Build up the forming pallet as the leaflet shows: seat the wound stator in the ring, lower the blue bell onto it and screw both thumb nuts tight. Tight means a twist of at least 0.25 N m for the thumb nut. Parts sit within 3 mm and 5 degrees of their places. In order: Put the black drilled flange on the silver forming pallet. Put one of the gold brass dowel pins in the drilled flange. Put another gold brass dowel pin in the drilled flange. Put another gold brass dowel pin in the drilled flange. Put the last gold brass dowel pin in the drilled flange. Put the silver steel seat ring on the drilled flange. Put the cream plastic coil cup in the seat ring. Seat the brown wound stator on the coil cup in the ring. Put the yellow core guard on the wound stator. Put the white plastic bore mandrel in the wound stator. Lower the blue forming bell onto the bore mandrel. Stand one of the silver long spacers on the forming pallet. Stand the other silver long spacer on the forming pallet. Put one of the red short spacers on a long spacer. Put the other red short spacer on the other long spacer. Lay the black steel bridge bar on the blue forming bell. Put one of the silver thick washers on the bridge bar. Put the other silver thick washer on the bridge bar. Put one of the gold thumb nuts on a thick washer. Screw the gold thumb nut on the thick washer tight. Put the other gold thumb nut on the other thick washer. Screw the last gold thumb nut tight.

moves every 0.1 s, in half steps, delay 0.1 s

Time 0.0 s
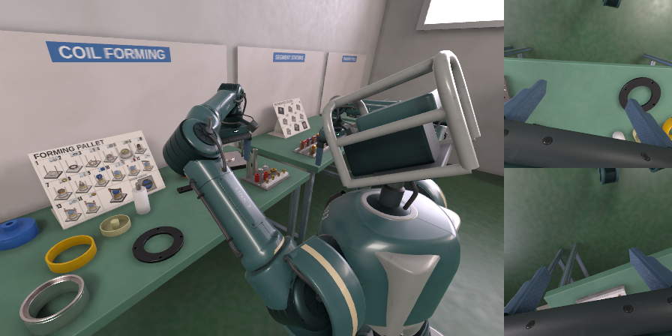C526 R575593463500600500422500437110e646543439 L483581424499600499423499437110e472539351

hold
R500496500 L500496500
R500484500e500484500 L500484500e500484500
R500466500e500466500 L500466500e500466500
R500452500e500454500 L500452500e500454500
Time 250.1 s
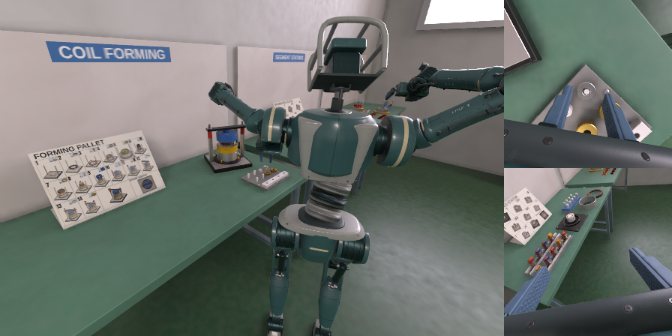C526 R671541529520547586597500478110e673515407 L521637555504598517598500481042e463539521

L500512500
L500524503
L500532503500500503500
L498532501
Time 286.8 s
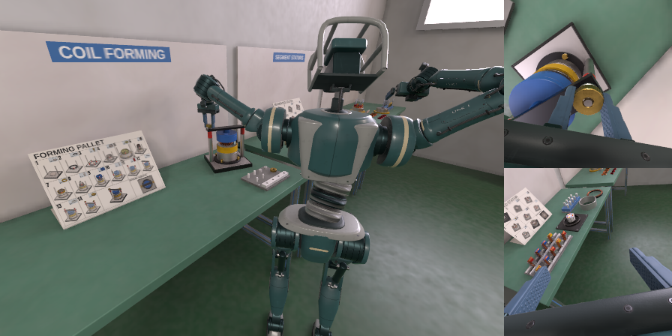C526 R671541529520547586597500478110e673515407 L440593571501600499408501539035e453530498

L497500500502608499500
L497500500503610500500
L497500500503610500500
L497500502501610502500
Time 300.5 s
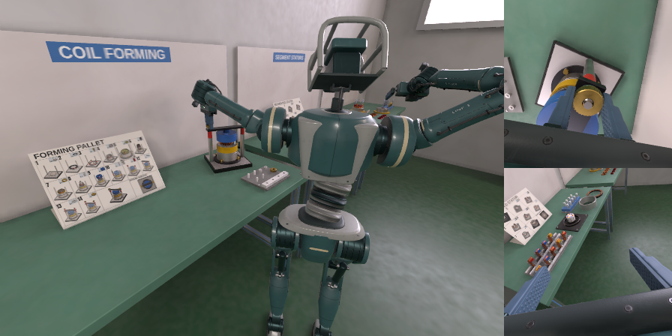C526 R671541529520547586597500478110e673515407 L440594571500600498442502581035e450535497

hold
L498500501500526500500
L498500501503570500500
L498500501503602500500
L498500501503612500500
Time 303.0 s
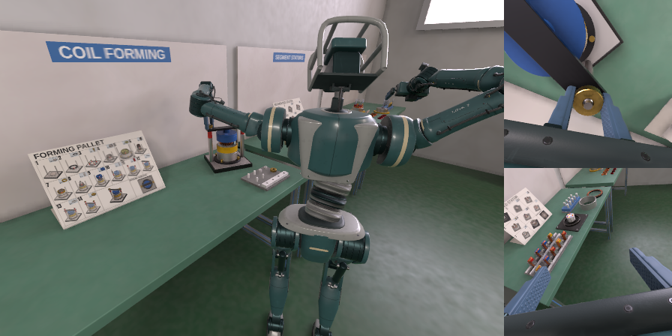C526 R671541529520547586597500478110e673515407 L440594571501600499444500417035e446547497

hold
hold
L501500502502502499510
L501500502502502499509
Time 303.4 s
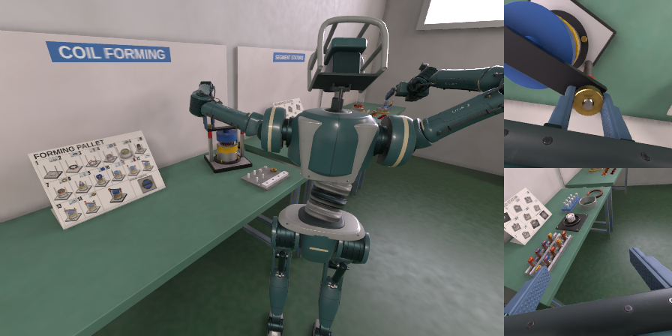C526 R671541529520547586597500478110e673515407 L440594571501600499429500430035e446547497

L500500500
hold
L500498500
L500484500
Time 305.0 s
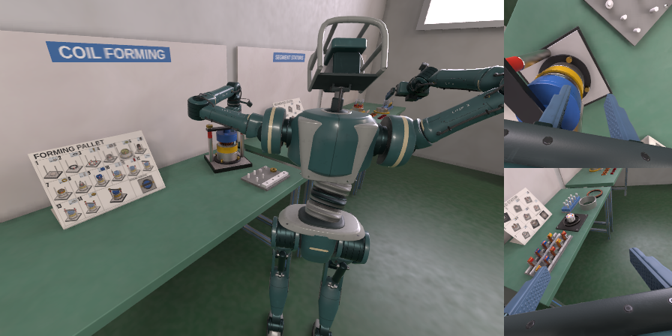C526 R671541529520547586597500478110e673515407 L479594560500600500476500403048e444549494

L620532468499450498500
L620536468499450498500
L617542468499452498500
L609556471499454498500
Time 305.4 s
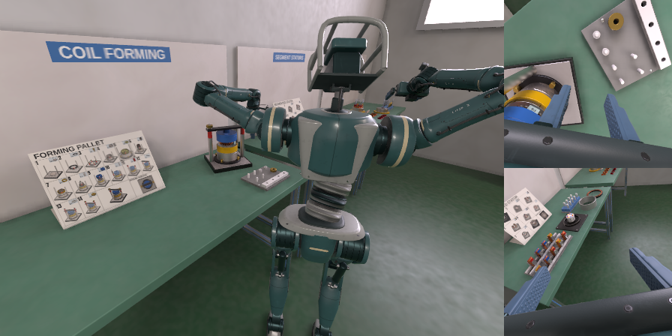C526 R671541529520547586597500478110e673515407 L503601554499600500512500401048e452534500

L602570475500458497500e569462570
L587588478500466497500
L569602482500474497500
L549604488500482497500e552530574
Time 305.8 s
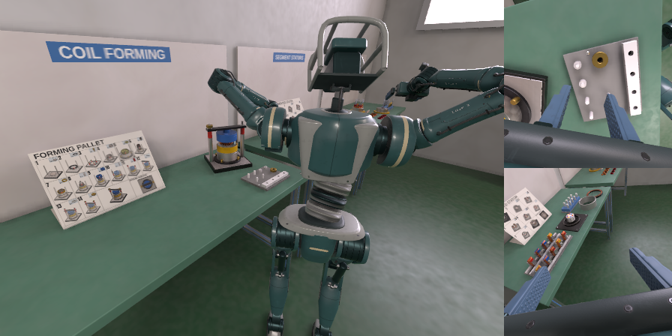C526 R671541529520547586597500478110e673515407 L524615548499600500541500409048e467525515

L531594494500490497500e533548563
L514572499
L506548501
L502524499
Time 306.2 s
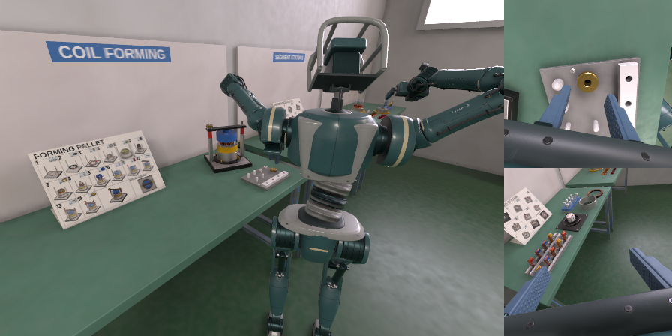C526 R671541529520547586597500478110e673515407 L531634546500600500549500413048e476531528

hold
L500502500
hold
hold
hold
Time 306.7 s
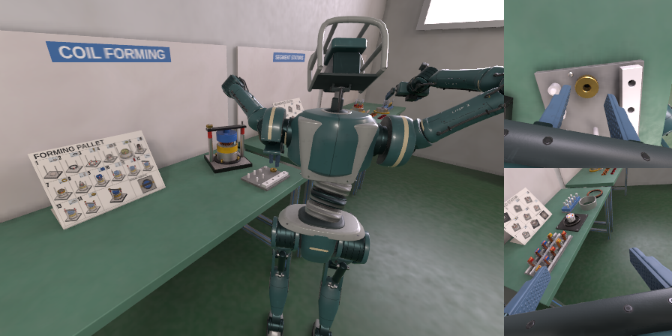C526 R671541529520547586597500478110e673515407 L531637546501600500548500413048e477532529

L498514501
L498530501
L498540501498498501500
L498542501
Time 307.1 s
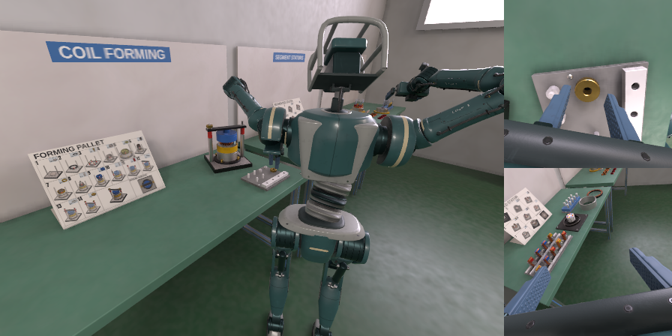C526 R671541529520547586597500478110e673515407 L531641546500600500549500413048e478534531

L500534500500500500500
L500522500
L500510500
hold
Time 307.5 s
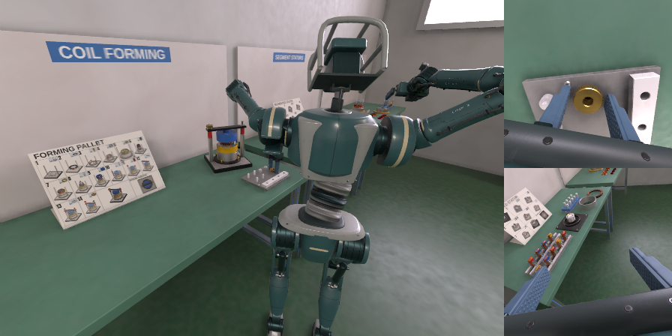C526 R671541529520547586597500478110e673515407 L531648546500600500549499413048e481537534

hold
L500500500500500500460
L500500500500500500460
L500500500500500500460
L500500500500500500462
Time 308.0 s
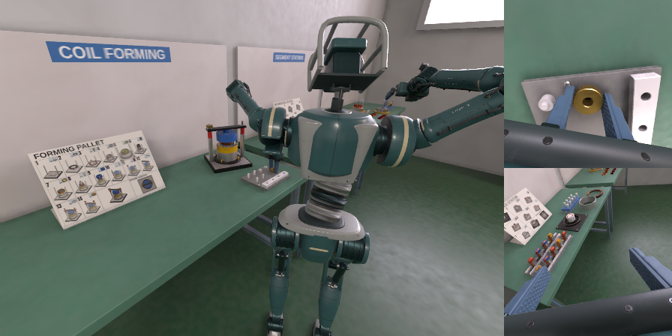C526 R671541529520547586597500478110e673515407 L531648546500600500549499413036e481537535

hold
hold
hold
hold
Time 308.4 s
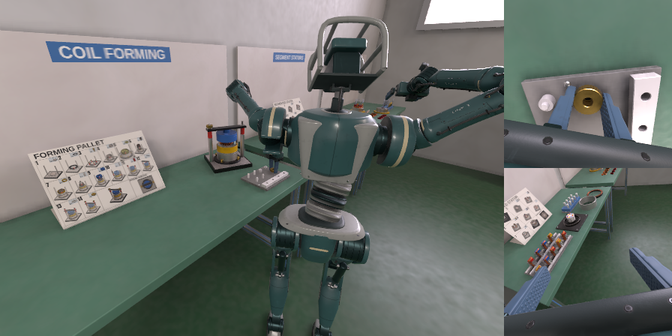C526 R671541529520547586597500478110e673515407 L531648546500600500549500413035e481537535

L500488500
L498474501
L492460509500494500500
L481448517500488500500
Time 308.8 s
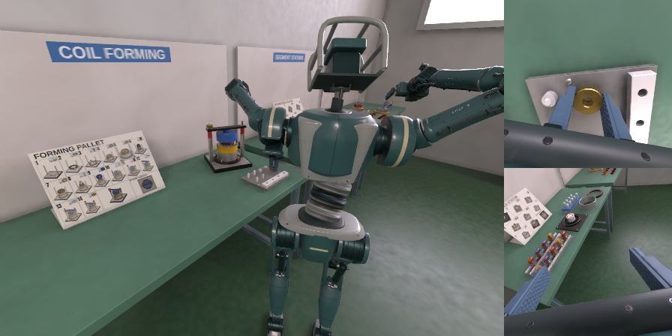C526 R671541529520547586597500478110e673515407 L531644546500600500549500413035e480536533

L462434529500478500500
L446422542500470500500
L437414549500462500500
L433412554498460501500
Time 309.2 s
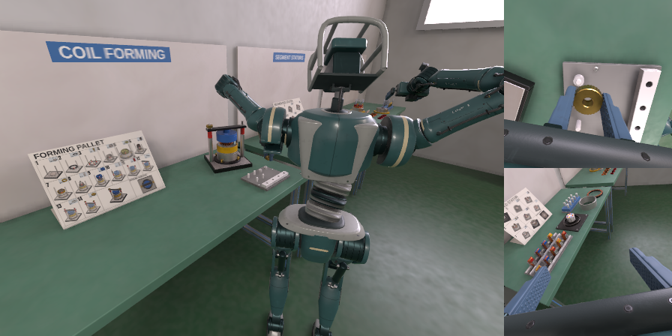C526 R671541529520547586597500478110e673515407 L522630553501600500564499423035e470531524

L430412557498458501500
L428412558498456501500
L427414556500456500500
L427414556500458500500e488494479
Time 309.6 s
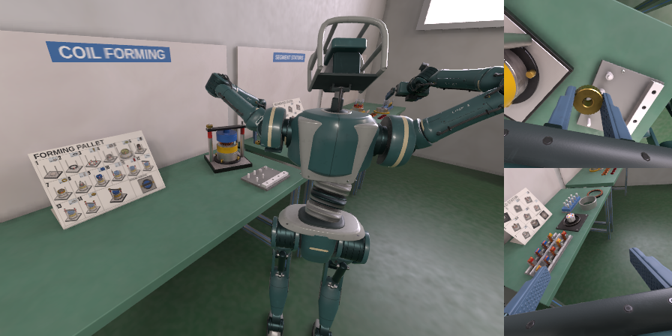C526 R671541529520547586597500478110e673515407 L507611565501600499585499447035e462529513

L428414558498458501500e499490488
L430414557500458503500e509484498
L438422553500460503500
L446432544501466502500
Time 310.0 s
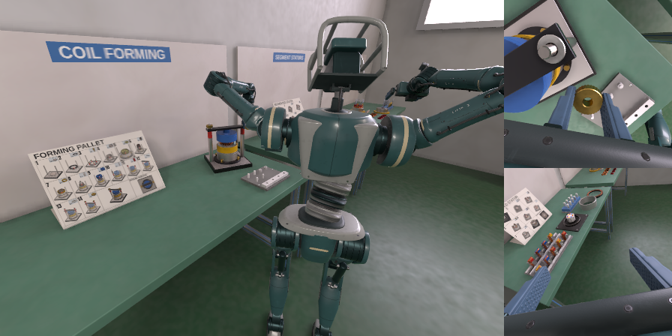C526 R671541529520547586597500478110e673515407 L493593577501600500597499475035e461527510

L460452533500476500500
L473468521500486500500
L486484511
L495494504501498502500
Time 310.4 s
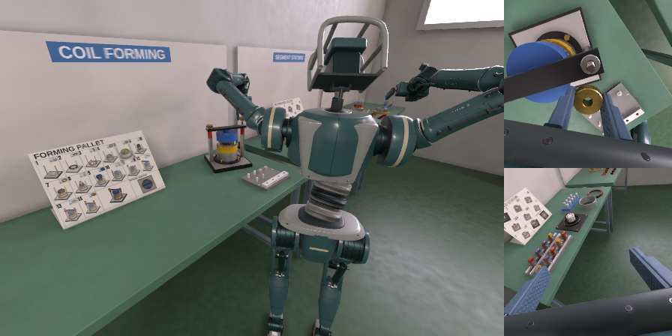C526 R671541529520547586597500478110e673515407 L485584583501600499600499491035e464525511

hold
hold
L501504514
L503510530
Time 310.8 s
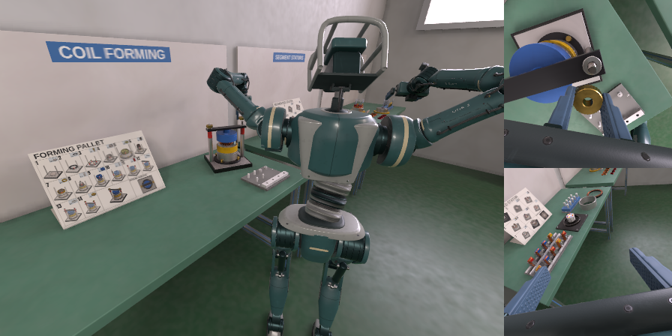C526 R671541529520547586597500478110e673515407 L485584584500600500600500491035e464524511

L505516539500500503500
L504516538501498502500
L500512523501488502500
L499508508500476500500
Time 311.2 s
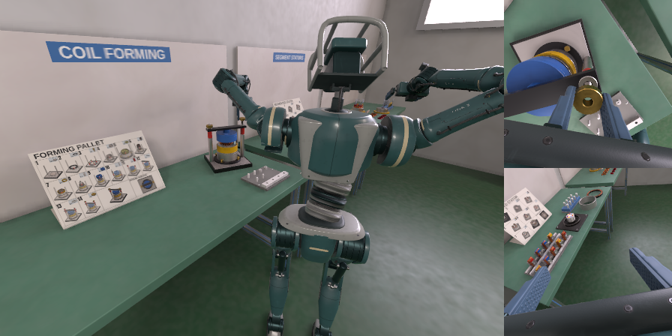C526 R671541529520547586597500478110e673515407 L485587591500600500600500493035e469525518

L500506500500462500500
L500506500500448500500
L500504500500438500500
L500506500500436500500
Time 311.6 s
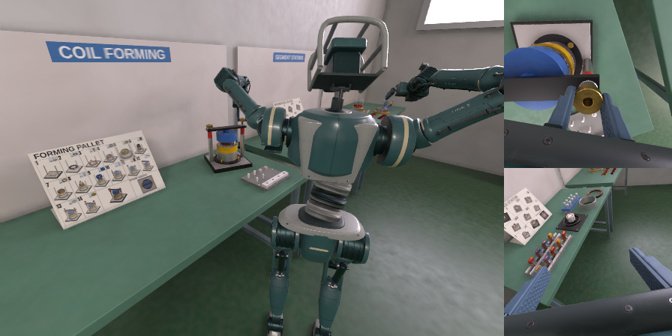C526 R671541529520547586597500478110e673515407 L485588592499600500597501524035e471524519

L502506499500440500500
L500506500500446500500
L500504500499460498500
L500502500499474498500
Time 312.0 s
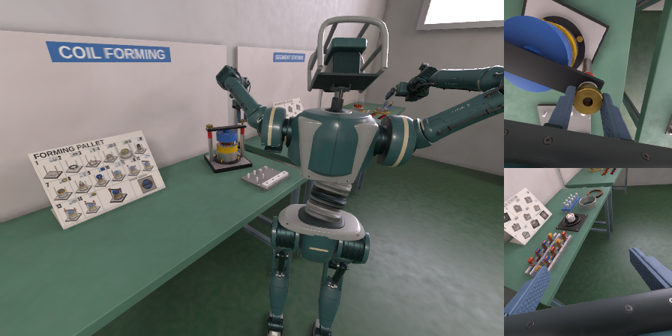C526 R671541529520547586597500478110e673515407 L485590592499600500579501562035e473522519

L500500500500488500500
hold
L500498500500500500500
hold
L500500500
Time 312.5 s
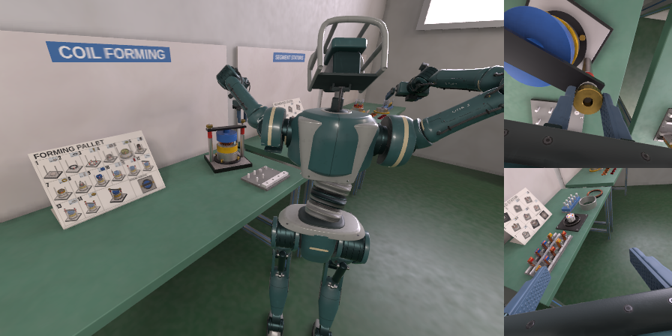C526 R671541529520547586597500478110e673515407 L485590592500600499573501568035e473522519

L500506500
L500512500
L500514500
L500512500500506500500e494510502
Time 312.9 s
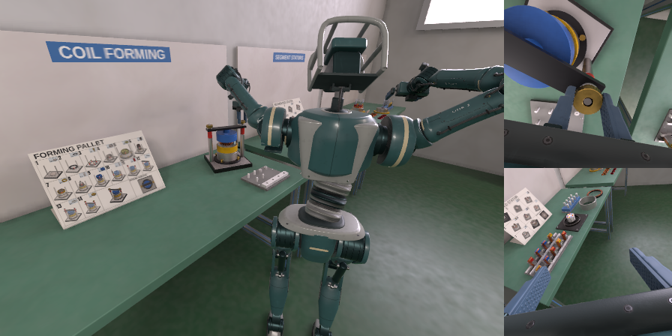C526 R671541529520547586597500478110e673515407 L485591592500600499573501568035e473522519

L501512502500542500500e488516501
L501512502500580500500e483520501
L501512502501600502500
L500512500501606502500
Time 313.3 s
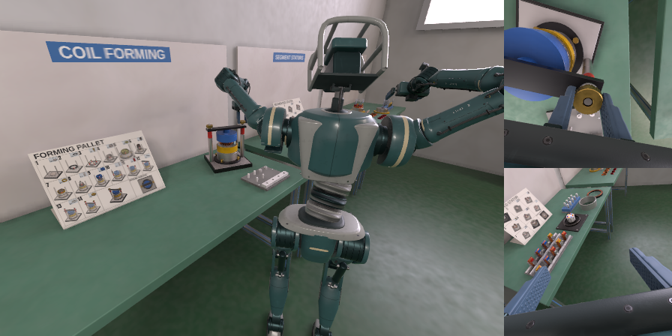C526 R671541528520547586597500478110e673515407 L485591592499600499593501536035e471525519

L500512500501606502500
L500512500500606500500
L500512500500606500500
L500512500501606502500
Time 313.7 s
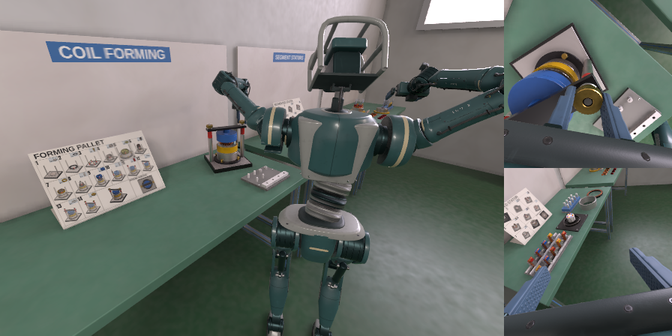C526 R671541528520547586597500478110e673515407 L485591592499600500592501461035e468528519

L500510500503606500500
L500510500503606500500
L500510500501606502500e486524501
L500510500501606502500
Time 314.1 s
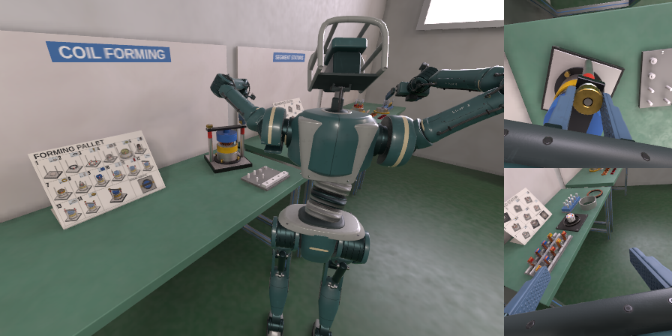C526 R671541529520547586597500478110e673515407 L485591592500600501540501408035e466530519

L500510500503606500500
L500510500503608500500
L500510500503608500500
L500510500503606500500
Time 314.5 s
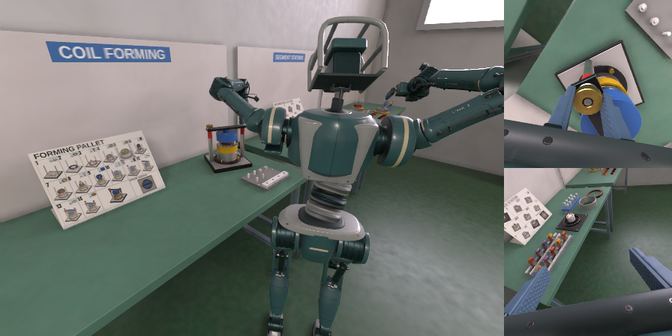C526 R671541529520547586597500478110e673515407 L485592592501600500465501406035e464534519

L500510500502606499500
L499510498502606499500
L499510498502606499500e490518500
L499510498502600499500e490518500
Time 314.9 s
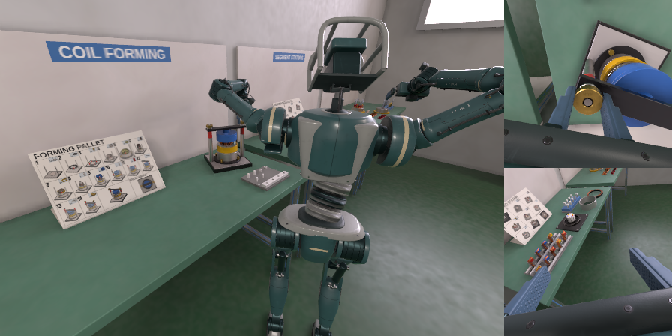C526 R671541529520547586597500478110e673515407 L485592592501600500410501456035e464535520

L499510498502564499500e493512501
hold
hold
hold
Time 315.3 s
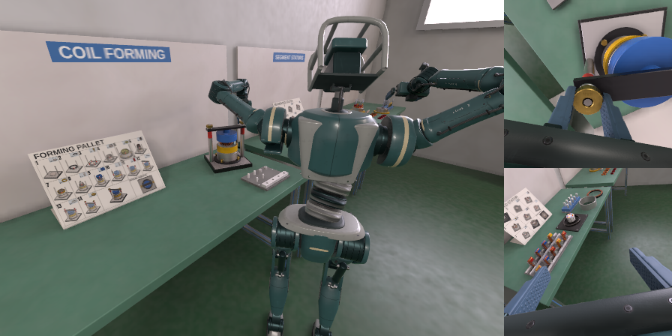C526 R671541529520547586597500478110e673515407 L485592592501600500400501493035e463537520

L499510498499502498510
L499510498499502498508
L500508500
hold
L502498499500476500500
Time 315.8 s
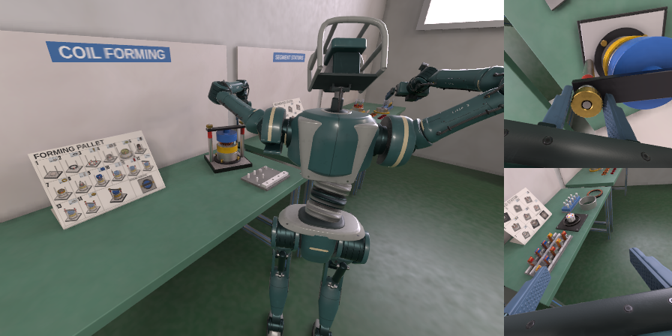C526 R671541529520547586597500478110e673515407 L485593592501600499400501493043e463538520

L500500500500432500500
L501500502500400500500
L501500502499390498500
L501498502499390498500e503492498
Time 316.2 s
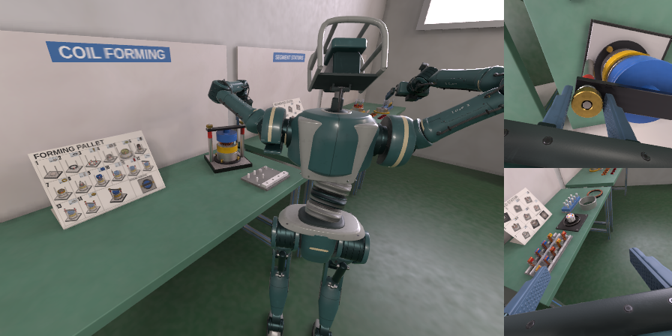C526 R671541529520547586597500478110e673515407 L485593592501600500412501453043e463536519

L500498500497390500500
L501498502498390501500
L501500502500390500500
L500500500500390500500e504492499
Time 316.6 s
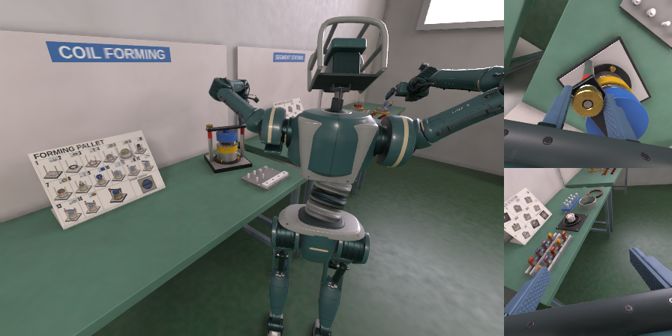C526 R671541529520547586597500478110e673515407 L485593592501600501472501404043e464534519

L500500500499390498500
L500500503499390498500
L500498503499388498500
L500498500497388500500
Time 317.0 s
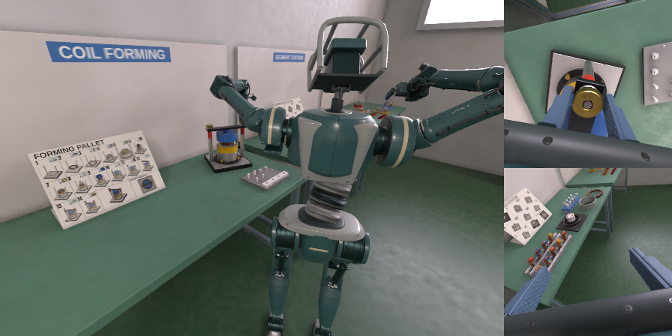C526 R671541529520547586597500478110e673515407 L485593592500600501550501413043e466531519

L500500500498390501500
L500500500498390501500e508488501
L500500500500390500500
L497500500499390498500
